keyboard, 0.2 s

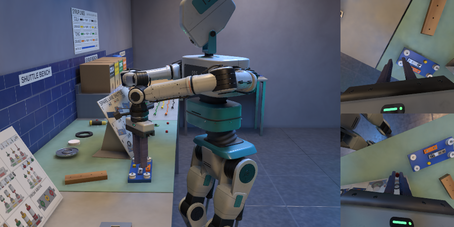R -127 459 1426, 1 100 1, -49 1 -87, 14. L -114 477 1146, 0 100 0, -60 0 80, 34. Base. Camera 565, 0 24 97, 100 1 0

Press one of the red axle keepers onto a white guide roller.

R> d8 f15 s42 x14
